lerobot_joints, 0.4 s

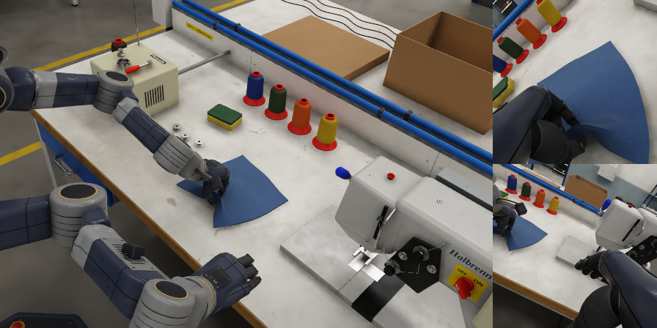R joints -21 81 71 73 -22 -114 -71, 589 -162 1041, -4 32 -95, 69 69 21, 96, tips 15 -12 123, 21 106 124, 4 106 125, -13 107 122, -28 104 102. L joints 35 67 -87 84 30 -95 96, 569 221 866, 1 0 -100, -66 -76 -1, 0, tips 16 -37 123, 16 -61 125, 6 -43 71, -10 -41 63, -22 -39 57. Torso joints 560. Camera 607 -636 1745, 3 75 -66, 100 1 6
{"right_j1.pos": -20.7, "right_j2.pos": 81.4, "right_j3.pos": 71.3, "right_j4.pos": 72.6, "right_j5.pos": -22.2, "right_j6.pos": -113.9, "right_j7.pos": -71.0, "right_grip.pos": 100, "right_thumb_x.pos": 14.9, "right_thumb_y.pos": -12.0, "right_thumb_z.pos": 123.1, "right_index_x.pos": 21.1, "right_index_y.pos": 105.6, "right_index_z.pos": 124.2, "right_middle_x.pos": 4.0, "right_middle_y.pos": 106.3, "right_middle_z.pos": 125.3, "right_ring_x.pos": -12.5, "right_ring_y.pos": 106.7, "right_ring_z.pos": 121.6, "right_little_x.pos": -28.1, "right_little_y.pos": 104.4, "right_little_z.pos": 102.2, "left_j1.pos": 34.6, "left_j2.pos": 67.4, "left_j3.pos": -87.2, "left_j4.pos": 84.4, "left_j5.pos": 30.0, "left_j6.pos": -95.0, "left_j7.pos": 96.5, "left_grip.pos": 0, "left_thumb_x.pos": 15.6, "left_thumb_y.pos": -36.7, "left_thumb_z.pos": 123.1, "left_index_x.pos": 15.9, "left_index_y.pos": -61.0, "left_index_z.pos": 124.6, "left_middle_x.pos": 6.5, "left_middle_y.pos": -43.3, "left_middle_z.pos": 71.0, "left_ring_x.pos": -9.8, "left_ring_y.pos": -40.7, "left_ring_z.pos": 63.2, "left_little_x.pos": -21.7, "left_little_y.pos": -39.1, "left_little_z.pos": 57.3, "t1.pos": 560.0}

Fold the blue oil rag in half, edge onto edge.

{"right_j1.pos": -20.6, "right_j2.pos": 81.4, "right_j3.pos": 71.3, "right_j4.pos": 72.5, "right_j5.pos": -22.2, "right_j6.pos": -113.8, "right_j7.pos": -71.0, "right_grip.pos": 100, "right_thumb_x.pos": 14.9, "right_thumb_y.pos": -12.0, "right_thumb_z.pos": 123.1, "right_index_x.pos": 21.1, "right_index_y.pos": 105.6, "right_index_z.pos": 124.2, "right_middle_x.pos": 3.9, "right_middle_y.pos": 106.3, "right_middle_z.pos": 125.3, "right_ring_x.pos": -12.6, "right_ring_y.pos": 106.7, "right_ring_z.pos": 121.6, "right_little_x.pos": -28.2, "right_little_y.pos": 104.3, "right_little_z.pos": 102.2, "left_j1.pos": 38.8, "left_j2.pos": 67.3, "left_j3.pos": -89.0, "left_j4.pos": 88.5, "left_j5.pos": 30.2, "left_j6.pos": -89.0, "left_j7.pos": 88.4, "left_grip.pos": 0, "left_thumb_x.pos": 18.1, "left_thumb_y.pos": -57.6, "left_thumb_z.pos": 114.6, "left_index_x.pos": 19.7, "left_index_y.pos": -40.2, "left_index_z.pos": 116.0, "left_middle_x.pos": 6.5, "left_middle_y.pos": -43.4, "left_middle_z.pos": 65.7, "left_ring_x.pos": -9.7, "left_ring_y.pos": -40.8, "left_ring_z.pos": 58.4, "left_little_x.pos": -20.8, "left_little_y.pos": -40.2, "left_little_z.pos": 54.5, "t1.pos": 559.9}
